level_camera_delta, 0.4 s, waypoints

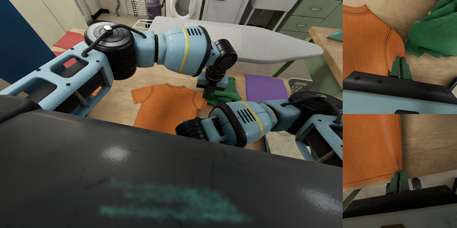R 54 482 75, 2 100 0, 98 -2 -20, 4. L 163 444 326, 2 100 0, 98 -2 -20, 4. Base. Head 11 63. Camera 1321, 0 89 46, 100 0 0

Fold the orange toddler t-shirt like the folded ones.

R486497502498500491500 L468483507498500491499 B500500500 E501500
